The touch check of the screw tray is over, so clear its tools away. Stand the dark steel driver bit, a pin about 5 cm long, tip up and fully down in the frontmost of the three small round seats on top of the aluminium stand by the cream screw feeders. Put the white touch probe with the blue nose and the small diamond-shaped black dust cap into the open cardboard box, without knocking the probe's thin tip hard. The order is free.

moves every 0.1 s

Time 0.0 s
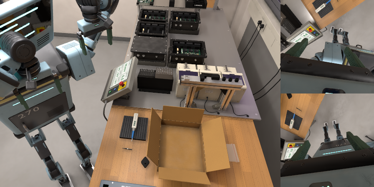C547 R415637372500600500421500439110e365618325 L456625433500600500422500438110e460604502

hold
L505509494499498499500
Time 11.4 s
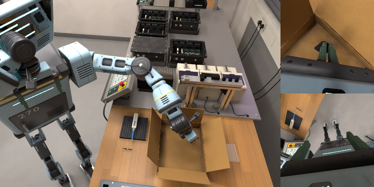C547 R415637372500600500421500439110e365618325 L571735395548585521540500408007e503660441

L505521503500500499500
L501514500
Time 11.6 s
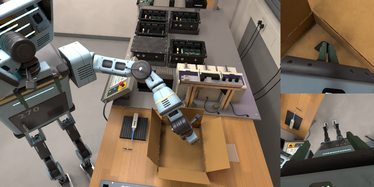C547 R415637373500600500421500439110e365618325 L573742396548585521540500408007e503663440

L500506499
hold
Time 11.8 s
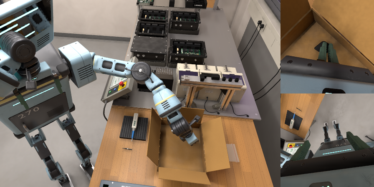C547 R415637372500600500421500439110e365618325 L573743396549585521540500408007e502663439

L499501500
hold
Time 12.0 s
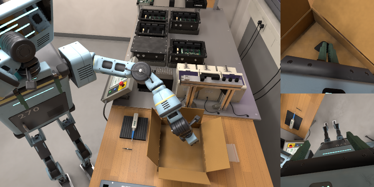C547 R415637373500600500421500439110e365618325 L573743396549585521540500408007e502663439

L500500500500500500521
hold
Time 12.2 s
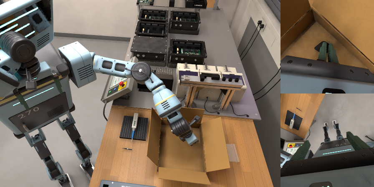C547 R415637372500600500421500439110e365618325 L573743396549585521540500408007e502664439

hold
hold
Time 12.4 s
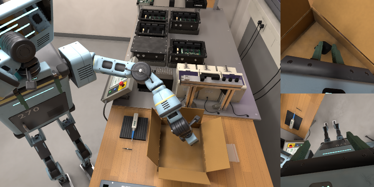C547 R415637372500600500421500439110e365618325 L573743396549585521540500408028e502663439

L499497500
L497484502499498501500
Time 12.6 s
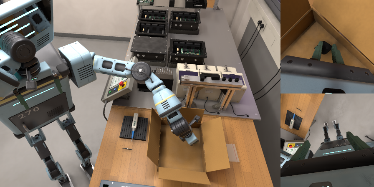C547 R415637372500600500421500439110e365618325 L573743396549585521540500408028e503663439

L493469503498496502500
L480462504495492504500
